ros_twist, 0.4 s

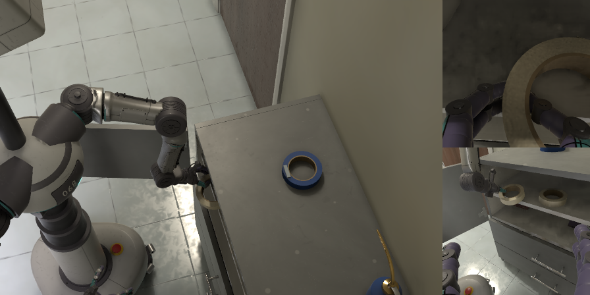R 304 -119 850, 16 93 -32, 99 -17 2, 83, tips 0 -50 96, 8 49 97, -8 49 97. L 321 332 674, 58 59 -56, 71 -70 -1, 9, tips 0 10 94, 8 -10 96, -8 -11 96. Camera 775 -437 2358, -24 45 -86, 88 48 0

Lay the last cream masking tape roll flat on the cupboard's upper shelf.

right_twist: {linear: {x: 0.000, y: 0.000, z: 0.000}, angular: {x: 0.00, y: 0.00, z: 0.00}}
right_gripper: {position: 0.083}
right_thumb: {thumb_x: 0.000, thumb_y: 0.000, thumb_z: 0.000}
right_index: {index_x: 0.000, index_y: 0.000, index_z: 0.000}
right_middle: {middle_x: 0.000, middle_y: 0.000, middle_z: 0.000}
left_twist: {linear: {x: 0.088, y: 0.086, z: -0.007}, angular: {x: 0.00, y: 0.00, z: 0.00}}
left_gripper: {position: 0.000}
left_thumb: {thumb_x: 0.000, thumb_y: 0.000, thumb_z: 0.000}
left_index: {index_x: 0.000, index_y: 0.000, index_z: 0.000}
left_middle: {middle_x: 0.000, middle_y: 0.000, middle_z: 0.000}
